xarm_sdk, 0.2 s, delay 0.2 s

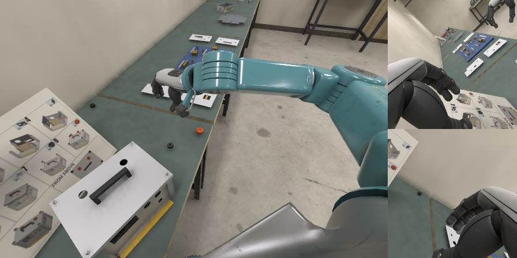R 510 -137 1100, 32 12 -94, 88 32 34, 43, tips 14 17 125, 21 75 125, 4 75 125. L 470 283 1181, 21 -22 -95, -66 69 -31, 42, tips 15 -18 124, 24 -75 125, 6 -75 125. Base. Head -26 48. Camera 120 -35 1422, 59 -30 -75, -45 -90 0
right.set_servo_cartesian([509.7, -136.9, 1100.5, 159.8, 0.0, 110.0])
right.set_gripper_position(378)
right.move_thumb(14.4, 17.4, 124.9)
right.move_index(21.0, 74.9, 125.4)
right.move_middle(4.4, 75.2, 125.0)
left.set_servo_cartesian([469.6, 283.1, 1181.1, -162.0, -0.1, -136.1])
left.set_gripper_position(373)
left.move_thumb(15.1, -18.2, 124.4)
left.move_index(24.2, -75.2, 125.3)
left.move_middle(6.1, -75.4, 125.0)
base.move(0.0, 0.0, 0.0)
head.move(-26.4, 48.4)

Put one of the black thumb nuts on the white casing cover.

right.set_servo_cartesian([509.1, -136.9, 1101.1, 159.8, 0.1, 110.0])
right.move_thumb(14.3, 16.8, 124.8)
right.move_index(21.1, 75.0, 125.3)
right.move_middle(4.3, 75.3, 125.0)
left.set_servo_cartesian([468.8, 283.0, 1181.5, -161.9, 0.0, -136.1])
left.set_gripper_position(371)
left.move_thumb(15.1, -18.4, 124.4)
left.move_index(24.3, -75.0, 125.3)
left.move_middle(6.2, -76.0, 125.1)
base.move(3.9, -1.2, -0.7)
head.move(-26.4, 48.5)
